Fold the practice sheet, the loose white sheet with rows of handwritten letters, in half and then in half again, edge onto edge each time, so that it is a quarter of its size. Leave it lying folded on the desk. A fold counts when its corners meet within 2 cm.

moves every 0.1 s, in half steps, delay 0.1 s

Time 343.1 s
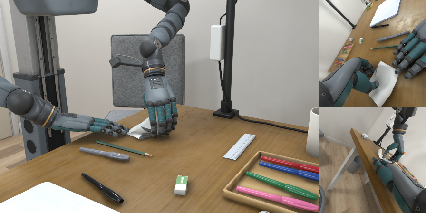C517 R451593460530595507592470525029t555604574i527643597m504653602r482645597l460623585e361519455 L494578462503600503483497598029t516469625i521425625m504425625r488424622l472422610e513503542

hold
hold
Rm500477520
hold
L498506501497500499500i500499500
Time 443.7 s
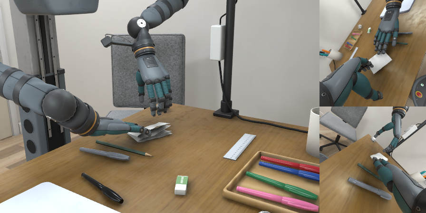C517 R471586434518598512558480579030t555604574i527644597m504654602r482645598l460623585e395520429 L489567480497599511457489589081t515501624i521406625m504405625r488405621l472404607e520485541

R498476496
R491484491
R486488480500498500500
R482490471500496500500
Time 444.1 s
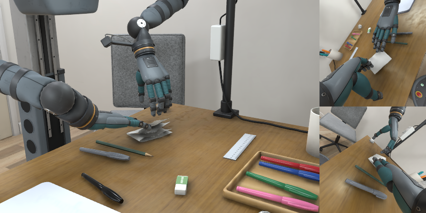C517 R471582432518598512558480579030t555604574i527644597m504654602r482645598l460623585e393518427 L489567480497599511457489589081t515501624i521406625m504405625r488405621l472404607e520485541

R483496468500494500500
R486502471500494500500
R492508473500494500500
R494512474500494500500
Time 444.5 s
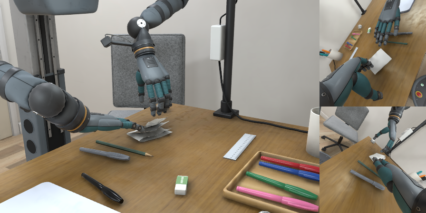C517 R467581425517598513555480581030t555604574i527644597m504654602r482645598l460623585e394517425 L489567480497599511457489589081t515501624i521406625m504405625r488405621l472404607e520485541

R498514477500494500500
R501514479498494501500
R501508488
hold
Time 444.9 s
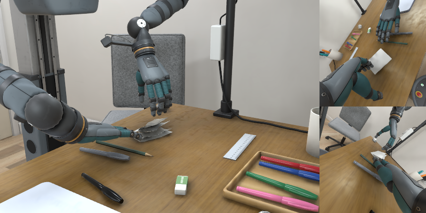C517 R467585420517598514551479584030t555604574i527644597m504654602r482645598l460623585e400517424 L489567480497599511457489589081t515501624i521406625m504405625r488405621l472404607e520485541

hold
R500490504499502498500 L495498503
R503480507499506498500 L491498500501498497500
R506476508497506499500 L488498499501496497500
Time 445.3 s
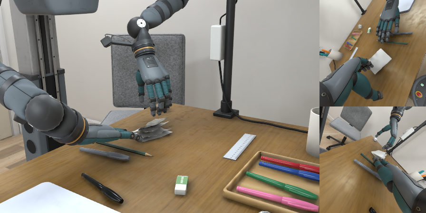C517 R467585419516598513551480584030t555604574i527644597m504654602r482645598l460623585e400516424 L489567480497599511457489589081t515501624i521406625m504405625r488405621l472404607e520485541

R506476508497506499500 L486500498501496497500
R505480511498508501500 L486500498501496497500
R506484513498508501500 L486500498501496497500
R504490518497506499500 L488500499501496497500
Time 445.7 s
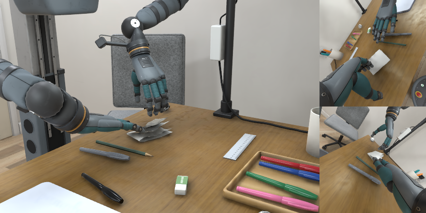C517 R469580420518598511554481582030t555604574i527644597m504654602r482645598l460623585e395515423 L487567479498599512454489588081t515501624i521406625m504405625r488405621l472404607e519487538

R501494522497508499500 L488502499501496497500
R497496526497510499500 L486502498503496496500
R493496532497510499500 L485500496503496496500
R488498536497510499500 L487502495500496496500
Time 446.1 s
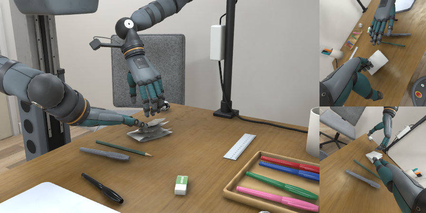C517 R469578424518598508559482578030t555604574i527644597m504654602r482645598l460623585e391515424 L484567478500599513451489586081t515501624i521406625m504405625r488405621l472404607e518490534

R485498538496510500500 L485504496500496496500
R486498540496510500500 L485504496503496496500
R485498538497512499500 L485504496503496496500
R486500535497514499500e470500516 L485506496
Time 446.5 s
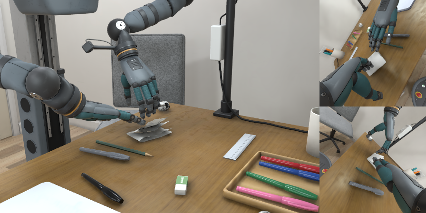C517 R466578432519598503566485573030t555604574i527644597m504654602r482645598l460623585e383514426 L481568477503599515448489585081t515501624i521406625m504405625r488405621l472404607e516492530

R486504535497512499500 L487506495501498497500
R486508535497512499500 L487508495501496497500
R485512534498512501500 L488508497
R489516527498510501500 L490508498
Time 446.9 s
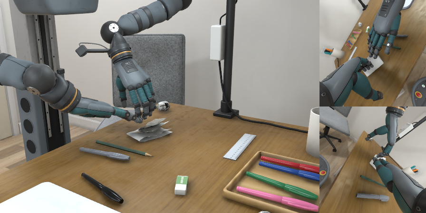C517 R463579439520598500573486567030t555604574i527644597m504654602r482645598l460623585e376513429 L478569475504599516445489583081t515501624i521406625m504405625r488405621l472404607e513495526

R492516521497506499500 L493508499502498499500
R494518511498504501500 L496508500
R498522505 L498508501e497500493
R503522501 L498510501
